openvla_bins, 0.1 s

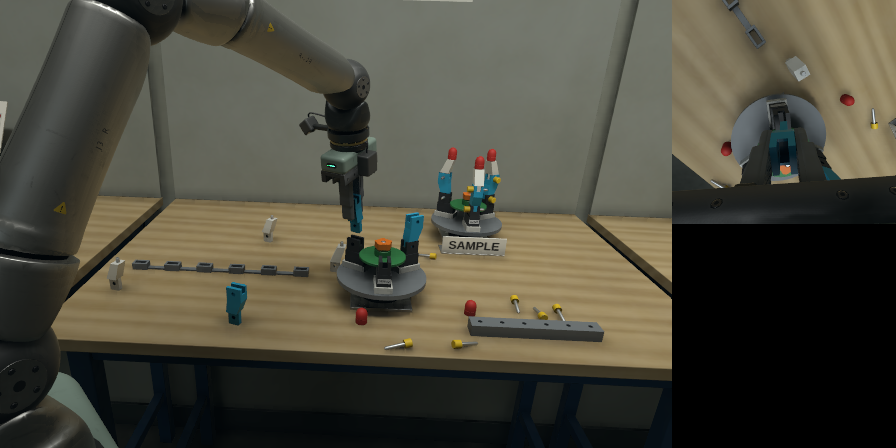R 30 -27 894, 7 87 49, 54 -45 71, 20. Base. Camera 465, 3 -93 -37

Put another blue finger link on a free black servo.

128 128 128 128 128 128 0 128 128 128
